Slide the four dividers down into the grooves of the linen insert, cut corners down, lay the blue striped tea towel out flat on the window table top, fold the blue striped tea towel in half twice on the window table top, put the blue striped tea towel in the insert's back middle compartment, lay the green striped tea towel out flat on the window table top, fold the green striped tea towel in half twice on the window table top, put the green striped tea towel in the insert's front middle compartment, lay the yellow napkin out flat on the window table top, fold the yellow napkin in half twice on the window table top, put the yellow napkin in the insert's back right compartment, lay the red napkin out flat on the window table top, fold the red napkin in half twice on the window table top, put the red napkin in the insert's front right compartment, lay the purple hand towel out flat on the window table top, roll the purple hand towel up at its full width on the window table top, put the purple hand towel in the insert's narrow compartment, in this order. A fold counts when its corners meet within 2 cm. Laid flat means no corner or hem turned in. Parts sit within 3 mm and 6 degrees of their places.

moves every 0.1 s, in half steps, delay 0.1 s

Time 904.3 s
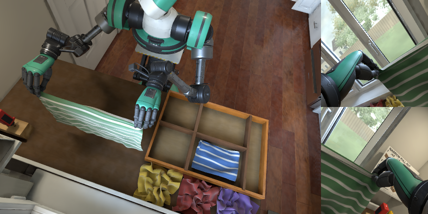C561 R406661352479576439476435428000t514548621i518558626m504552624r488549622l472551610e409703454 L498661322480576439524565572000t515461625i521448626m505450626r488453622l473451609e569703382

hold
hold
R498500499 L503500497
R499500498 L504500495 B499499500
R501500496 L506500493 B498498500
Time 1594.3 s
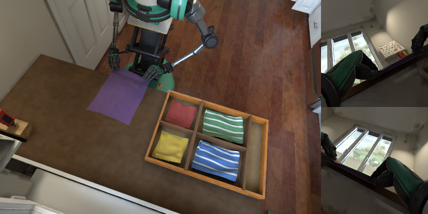C561 R457756459520523405504403477000t514538625i517549625m505550627r487547621l472549609e447728583 L500757446428523435517597515000t513460625i517449625m503452626r487453622l472451609e604719498

hold
hold
hold
hold
hold
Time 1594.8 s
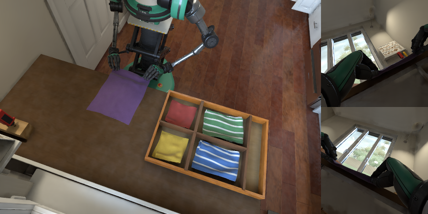C561 R457756460520523405504403478000t514538625i517549625m505550627r487547621l472549609e447728583 L500756446428522434517597514000t513460625i517449625m503452626r487453622l472451609e604719498

hold
hold
hold
hold
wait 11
R500498500502500499500 L500498500502500499500
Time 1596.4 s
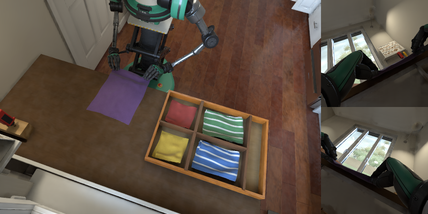C561 R457756460520523405504403478000t514538625i517549625m505550627r487547621l472549609e447728583 L500756446428522434517598514000t513460625i517449625m503452626r487453622l472451609e604719498

R500496500504500499500 L500496500504500499500
R499496498507500498500 L501496498507500498500
R499494498509500498500 L499494498509500496500
R499492498511500497500 L499490496511500497500
R499492498512500495500 L499490496511500497500
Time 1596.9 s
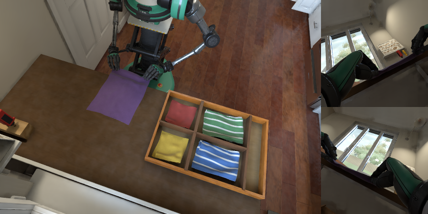C561 R457755460520529406502404471000t514538625i517549625m505550627r487547621l472549609e446727585 L500755446428528436519596521000t513460625i517449625m503452626r487453622l472451609e606717498

R499492496512500495500 L499490496512500495500
R499490496514500496500 L499490498512500495500
R499490498514502496500 L499490498514500496500
R499490498511502497500 L499492498514500496500
R497490495511500497500 L499492496514500496500
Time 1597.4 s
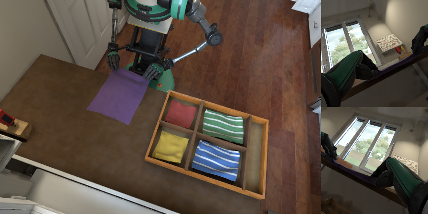C561 R457753459521538410498408461000t514538625i517549625m505550627r487547621l472549609e444725588 L500753445430538440523592532000t513460625i517449626m503452626r487453622l472451609e609714497

R497490495514500496500 L499492496512500495500
R499490496514500496500 L497490495512500495500
R499492498514500496500 L499490496513500498500
R499490498512500495500 L499490496513500498500
R499490498511500497500 L499490498512500495500
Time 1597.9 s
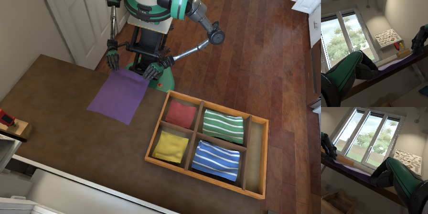C561 R456752458523547415495413451000t514539625i517550625m505550627r487547621l472549609e441723589 L500751444431546445526587541000t513460625i517449626m503452626r487453622l472451609e611711497

R499492496511500497500 L499492496512500495500
R499492496514500496500 L499492496514500496500
R497490495514500496500 L499490496514500496500
R497492495514500496500 L499490496514500496500
R497492495514500496500 L500490494512500495500
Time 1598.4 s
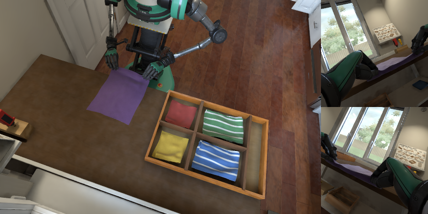C561 R456750457525555421492419441000t514539625i517550625m505550627r487547621l472549609e437722590 L499750443433555451529581551000t513459625i517449626m503452626r487453622l472451609e613708497

R499492496511502497500 L499492496512500495500
R500492494511502497500 L499494496514500496500
R500492494514500496500 L497494495513500498500
R498494493514500496500 L498492493511500497500
R497496495514500496500 L498494493512500495500
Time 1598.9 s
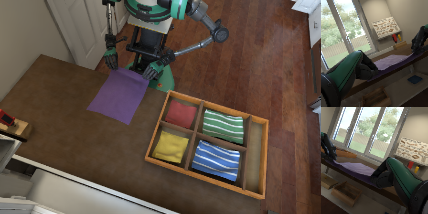C561 R456748456527563427489427432000t515539625i517550625m505550627r487547621l472549609e432721589 L499748442435563458532573560000t513459625i517449626m503452626r487453622l472451609e615706496

R498496493512500495500 L500496492514500496500
R498496493512500495500 L498496493514500496500
R498498493514500496500 L498496493514500496500
R497498495513500498500 L498496493512500495500
R498494493513500498500 L498496493512500495500
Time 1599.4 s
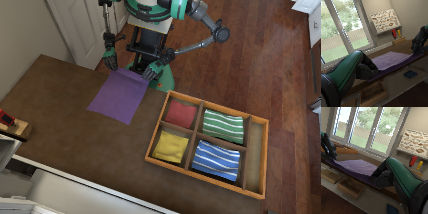C561 R455748454530570435486436424000t515539625i517550625m505550627r487547621l472549609e426721586 L499748440438570466535564568000t513459625i517449626m503452627r487453622l472451609e615704494

R498496493514500496500 L497498495514500496500
R498496493514500496500 L498498493514500496500
R496496493512500495500 L498496493512500495500
L499498496507500498500
hold
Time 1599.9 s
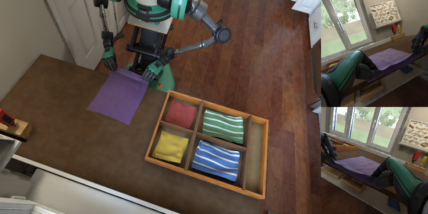C561 R455748453532576443484445418000t515539624i517550625m505550627r487547621l472549609e420721582 L498747439440576474537555575000t513459625i517448626m503452627r487453622l472451609e616702489

hold
hold
R500500500
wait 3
R499498498507500498500 L499496498507500498500
R498498493511500497500 L498496493511500497500
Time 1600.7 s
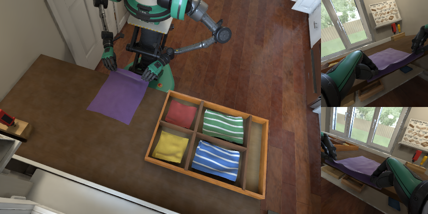C561 R455748453532576443484446418000t515539624i517550625m505550627r487547621l472549609e419721582 L498747439440576474537555575000t513459625i517448626m503452627r487453622l472451609e616702489

R498496491514500496500 L498496491514500496500
R498498493514500496500 L498498491514500496500
R498496493514498496500 L498496493512500495500
R498496493514498496500e470494475 L498496493512500495500
R498496493514500496500e474496476 L497498495514500496500
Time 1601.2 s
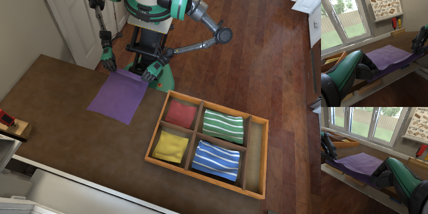C561 R454747451536581453482457412000t515539624i517550625m505550627r487547621l472549609e414721577 L498747437443581483539544581000t513459625i517448626m503452627r487453622l472451609e615699484

R498498493513500498500e477496477 L496496493514500496500
R498498493511500497500e479498478 L498498493514500496500
R498498493512500495500 L498498493512500495500
R497500495514500496500 L498500493512500495500
R496498493514500496500 L498498493514500496500
